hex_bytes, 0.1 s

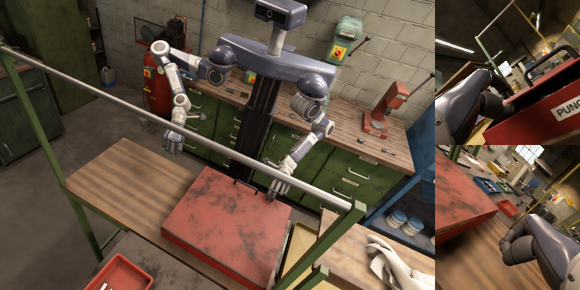R -77 727 718, -4 94 -34, -11 -34 -93, 0, tips 31 54 83, 19 36 119, 6 44 75, -10 41 66, -22 39 60. L 338 778 575, -38 53 -76, 24 85 47, 13, tips 15 -33 124, 24 -61 125, 6 -61 125, -10 -40 66, -21 -39 59. Base. Camera 873, 10 66 74, 99 -15 0

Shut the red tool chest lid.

800800800800800800FFF800800800800800800800800800800800800800800800800800800800800800E0A800800800800800800800800800800800800800800800800800800
